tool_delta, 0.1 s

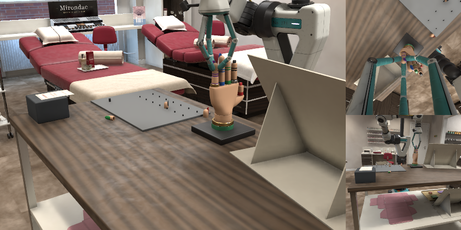R 117 214 1020, 5 100 -2, 73 -2 68, 10, tips 0 -11 197, 10 7 199, -9 6 197. Base. Camera 1285, -1 33 94, 100 2 0

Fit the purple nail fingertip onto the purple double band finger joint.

R500500499500500500490t501508497i483491493m514494494 B500500500
